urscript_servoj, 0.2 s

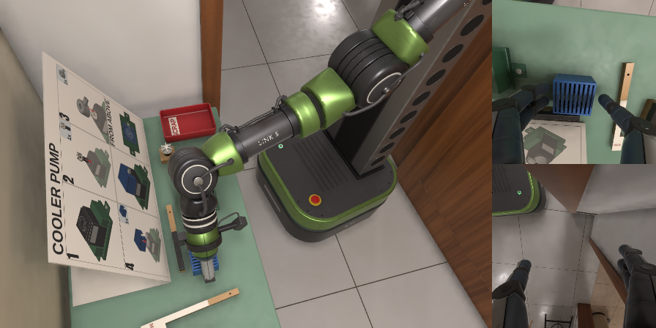R joints 17 16 60 -12 -114 -18, 453 -357 714, 0 0 -100, 100 0 0, 126, tips 0 -75 146, 12 74 147, -12 74 147. L joints 2 37 43 -41 -74 -95, 687 313 817, 0 0 -100, 21 98 0, 74, tips 0 46 146, 12 -45 146, -12 -45 146. Torso joints 666. Camera 780 554 1624, -29 -42 -86, -89 45 8
servoj([0.2987, 0.2759, 1.0507, -0.2088, -1.9931, -0.3190]) # right
rq_move(0) # right
set_thumb([0.000, -0.075, 0.146]) # right
set_index([0.012, 0.074, 0.147]) # right
set_middle([-0.012, 0.074, 0.147]) # right
servoj([0.0384, 0.6526, 0.7582, -0.7081, -1.2864, -1.6556]) # left
rq_move(106) # left
set_thumb([0.000, 0.046, 0.146]) # left
set_index([0.012, -0.045, 0.146]) # left
set_middle([-0.012, -0.045, 0.146]) # left
set_torso([0.666])

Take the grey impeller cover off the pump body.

servoj([0.2988, 0.2754, 1.0515, -0.2088, -1.9933, -0.3192]) # right
servoj([0.0385, 0.6329, 0.8335, -0.6985, -1.3285, -1.6929]) # left
